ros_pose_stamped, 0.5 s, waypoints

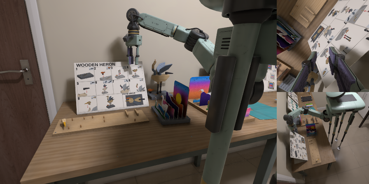R 717 250 273, 0 0 -100, 71 70 0, 31. Base. Camera -156 398 364, 93 -19 -31, -20 -98 1
pose: {position: {x: 0.7171, y: 0.2495, z: 0.2730}, orientation: {x: -0.387, y: -0.922, z: -0.002, w: 0.002}}
gripper: {position: 0.0311}
base: {forward: 0.0000, left: 0.0000, turn_left: 0.000}

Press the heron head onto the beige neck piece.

pose: {position: {x: 0.6601, y: 0.3524, z: 0.2381}, orientation: {x: -0.115, y: -0.993, z: -0.005, w: 0.000}}
